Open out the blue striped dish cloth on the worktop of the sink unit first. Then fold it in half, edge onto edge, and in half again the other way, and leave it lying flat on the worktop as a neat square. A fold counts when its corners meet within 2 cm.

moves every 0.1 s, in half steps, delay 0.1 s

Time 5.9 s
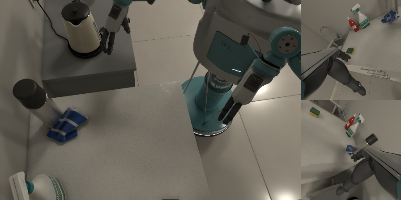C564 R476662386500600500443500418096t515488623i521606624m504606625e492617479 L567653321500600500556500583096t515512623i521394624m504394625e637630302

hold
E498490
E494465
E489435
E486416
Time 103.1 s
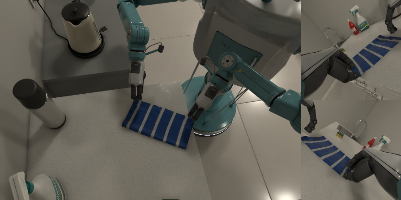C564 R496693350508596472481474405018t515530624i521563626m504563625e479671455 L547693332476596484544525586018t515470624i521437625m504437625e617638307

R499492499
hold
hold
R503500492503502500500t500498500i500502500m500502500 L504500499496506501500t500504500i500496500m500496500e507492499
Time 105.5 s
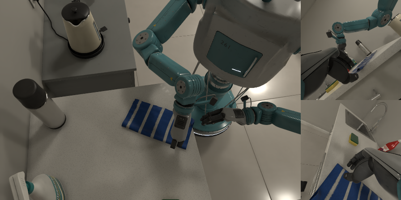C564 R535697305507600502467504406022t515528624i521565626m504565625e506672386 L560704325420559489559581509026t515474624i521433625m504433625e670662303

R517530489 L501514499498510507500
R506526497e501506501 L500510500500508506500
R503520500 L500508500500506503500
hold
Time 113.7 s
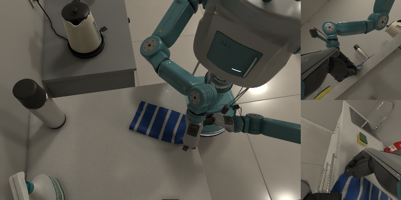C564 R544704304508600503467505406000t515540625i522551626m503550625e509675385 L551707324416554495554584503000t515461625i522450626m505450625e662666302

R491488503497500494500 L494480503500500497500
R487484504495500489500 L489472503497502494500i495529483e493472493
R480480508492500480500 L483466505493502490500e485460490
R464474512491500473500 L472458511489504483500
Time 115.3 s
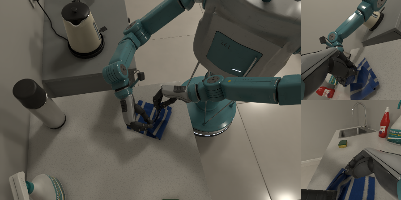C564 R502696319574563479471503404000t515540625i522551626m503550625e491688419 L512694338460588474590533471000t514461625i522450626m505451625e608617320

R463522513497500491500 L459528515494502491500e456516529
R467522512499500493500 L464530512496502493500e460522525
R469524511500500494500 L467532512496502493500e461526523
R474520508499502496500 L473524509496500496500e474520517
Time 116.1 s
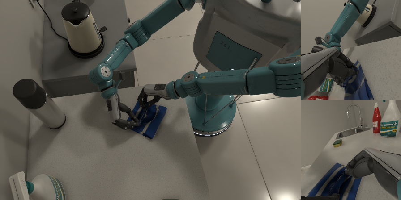C564 R492702322579557477470503405000t515540625i522551626m503550625e491689420 L502703341466589470592524468000t514461625i522450626m505451625e596623328

hold
hold
hold
hold
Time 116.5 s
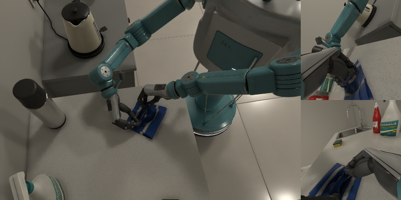C564 R493703322579557477470503405000t515540625i522551626m503550625e492689420 L502703342466589470591524468000t514461625i522450626m505451625e596623328

R500498500t505539478i496474486m502488493 L500500503t506459477i496527485m501511493e503506494
R499496499t503524489i498487493m501497497 L500500503t504474488i497514493m500503497e501504496
R499494499t501501498i499507500m501509500 L501498501t502497497i499496499m501491500e501504496
R499490501500500500500t500490500i499513500m501515501 L501494504t502509499i498487500m502486501e504500496
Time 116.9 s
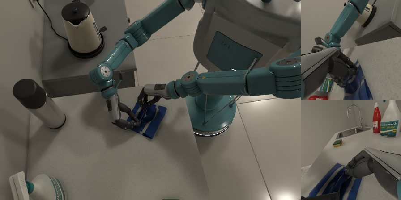C564 R492701322579557477470503405000t515541624i522554626m503552624e491689420 L502702342466589470591524468000t513459624i526451625m503447624e596623328

R496494504t500487500i499512499m501514500 L498496507t502513500i495482501m501488501e497504500
R487490504t500488501m501508501 L489492503t502513501i497487500e494500506
R480484508t500495500i500503500m500502500 L483492508t500505501i499496500m500498500e493504507
R473482512t500499500 L476492512t500500501e487510510
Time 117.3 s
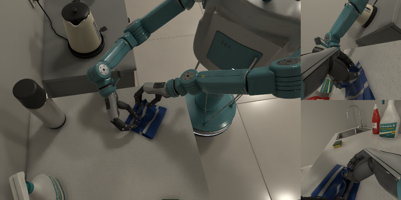C564 R490699324579557477470503405021t515528624i521565625m504565625e490688420 L500701343466589470591524467021t515472624i520435625m504436625e595624328

R469480514t500501500i500499500 L470488512t500498500i501502500e486508514
R471478514i500499500 L470480512e486498520
R477472511 L479470510e493490515
R480466508 L486460505e498484510
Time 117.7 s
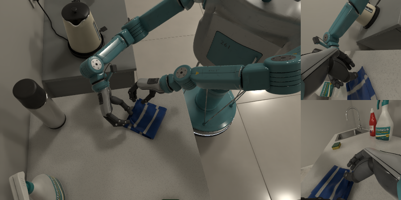C564 R484694326579557477470503405020t515529624i521564625m504565625e488684421 L494697346466589470592524468018t515470624i521436625m504436625e593624332

R489466505 L496456501e507480502
R494470503 L504458499500500500500e511478497
R499484501 L506476497e509486497
L501492499e503498497
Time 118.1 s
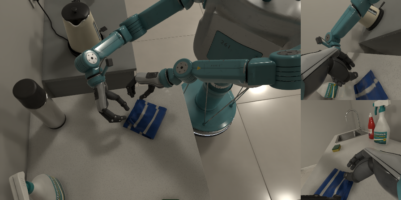C564 R482689327579557477470503405020t515529624i521564625m504565625e487681420 L494689346466589470592524468018t515470624i521436625m504436625e594620332

hold
hold
R506504503t500502500i500498500m500498500 L503508497t500498500i500502500m500502500
R511508506t500505500i500496500m500495500 L504520493t500496500i500504500m500504500e503522483
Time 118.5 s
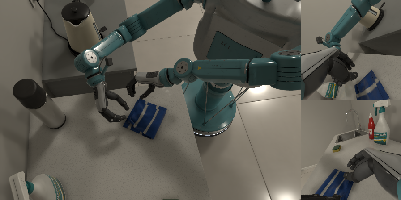C564 R483689327579557477470503405019t515530624i521564625m504564625e487682421 L495690346466589470592524468017t515469624i521437625m504437625e595621331

R517512512i500496500 L507530487m500504500e506538469
R521514513t500504500i500495500m500495500 L510538485t500496500i500504500m500504500e511554462
R522516515t500504500i500495500m500495500 L512542483t500496500i500504500m500504500e511556465
R521516513500498500500t500504500i500495500m500495500 L509540486i500504500m500504500e510556470
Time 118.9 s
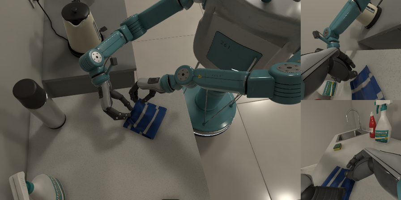C564 R487692330579557477470503405007t515535624i521558625m504558625e487685425 L496697342466589470592524468007t516464624i521442625m504442625e597630324

R513522507t500504500i500495500m500495500 L504534493t499496500i500504500m500505500e506548480
R506524500t500504500i500495500m500495500 L501528496t499496500i500504500m500505500e503536489
R503524494t500504500i500495500m500496500 L499520499t500496500i500505500m500505500e502528493
R500524494t500504500 L500512500t500496500i500505500m500505500e504522493
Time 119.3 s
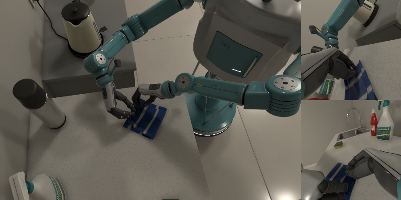C564 R489696330579557478471503404000t515540624i521553626m504552625e488688427 L497703342466589470592524468000t515460624i521447625m504448625e597639321

R497522491t501509497i500493497m500496498 L500506500t500495500i500505499m500505500
R496520490t502523490i499484493m501492496 Lt500495500i500506499m500504500
R495514486t505535481i497475487m501488494 Lt500494500
R492508483t505536478i495475486m501488493 Lt501491497i499506498m500503498
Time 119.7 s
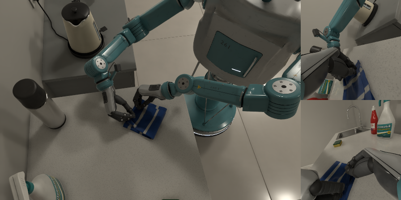C564 R488700328579557478471503404000t515547622i524547624m505548624e489689424 L497704342466589470592524468000t515459626i522449626m504452626e598640321

R492502480t505532480i494479488 Lt503475489i497516493m501509495
R490500481i496478487m499488493 Lt505460479i496526486m502514492
R490494484 Lt506458476i495528484m502515491
R490486487i497478487 L500498500t507461477
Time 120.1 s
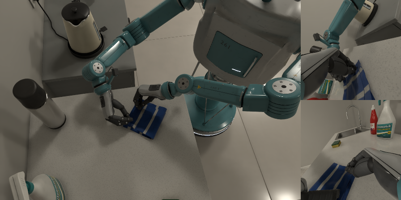C564 R486700324579557478471503404000t513549622i521546624m504548624e490686419 L497704342466589470592524468000t513452624i522451625m503453625e598640321

R489474491i497478487 L500490500
R486466497 L500478500t507463478e504496496
R482458501i497478487 L501458507e507496493
R477460502 L503444511e513494490
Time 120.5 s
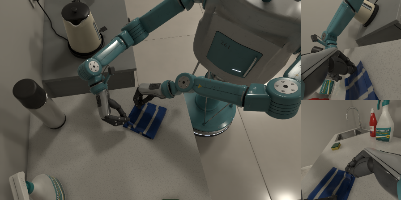C564 R483694323579557478471503404000t513549622i521546624m504548624e488682417 L497699342466589470592524468000t513451624i522452625m504453625e599639320

R479466504 L503446514e510494493
R484476504t506523487i498484491m501492495 L501460510t502504501i499498500m501497500e504500496
R490488501 L500478506t502505501e503504497
Li499499500
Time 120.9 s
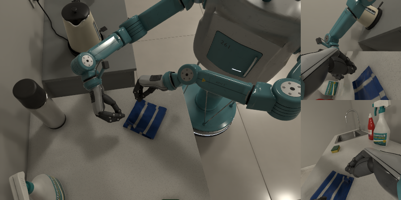C564 R479688324579557478471503404000t513549622i521547624m503549624e487678416 L497690344466589470592524468000t514455624i522448626m504451625e600639319

Rt507526485i498481489m502491495 Lt503487494i498512495m500504497
Rt507527484i498480489m502490495 Lt504478489i498518492m500507496
R500500500t507530482i498479488m501488494 Lt504475488i498520491m501508496
Rt507531481i497478487 Lt505476487i498520490
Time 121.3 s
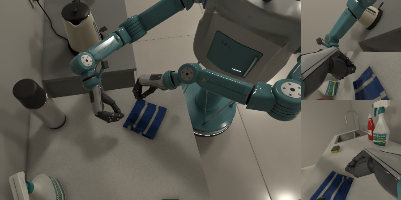C564 R480688324579557478471503404000t513549622i521546624m506550625e487678415 L497690344466589470592524468000t513452623i520448626m504451625e600639319

Rt507529482i497479488 Lt505479489i499518491m501507496
Rt506526485i497481489m500489494 Lt504480490i498517492
Ri497482490 Lt504476488i497519491m500508495
Rt506525486i497483490m500490494 Lt505476487i497520490
Rt506523487i497484491m501491495 Lt504478489i497519491
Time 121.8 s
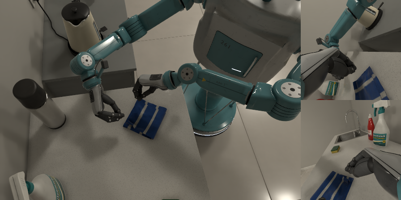C564 R480688324579557478471503404000t513549621i521546624m503549624e487678415 L497690344466589470592524468000t514452623i522449625m504451624e600639319

Rt506521489i498486492m502492496 Lt504479490i497517492m500507496
Rt506521488i498485492 Lt504479489
Rt506524487i498483491m502491495 Lt504481491i497515493m501506497
Rt507525485i498482490m502490494 Lt504484493i498514494m501505497
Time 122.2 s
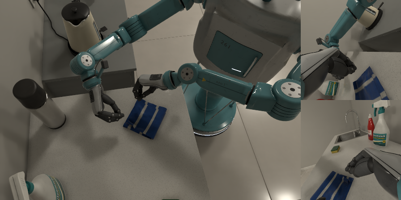C564 R480688324579557478471503404000t512550621i521546624m503549624e487678415 L497690344466589470592524468000t513452623i522450625m503451624e600639319

Rt507523487i498483491m502491495
Rt506521489i498485492m503492496 Lt503483492
Rt506521489 Lt503486494i496512495m501504498
Rt506522488 Lt503487494i497511495
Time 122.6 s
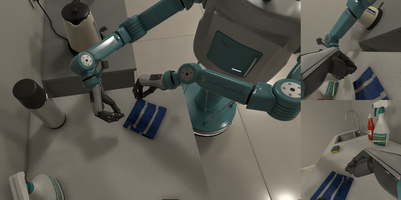C564 R480688324579557478471503404000t513550621i521546624m504549624e487678415 L497690344466589470592524468000t514452623i522450626m504451624e600639319

Rt506524486i497483490m501490494
Rt506525485
Rt506524487i497484491 Lt503482492i497515493m500506497
Rt506523487m503491495 Lt504481491i496515493
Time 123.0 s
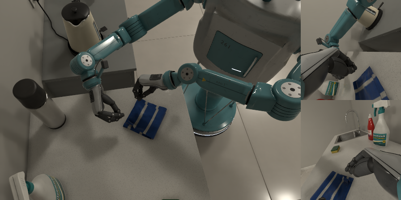C564 R480688324579557478471503404000t512551621i521545623m502549624e487678415 L497690344466589470592524468000t513452623i521449626m504451625e600639319

Rt506522488 Lt504482492
Ri498485492 Lt505486494i501514494m502505497
Rt506525485i497482490m501489494 Lt504490495i499511495m502504497
Rt506526484i497482489 Lt504488495i498512495m501505497
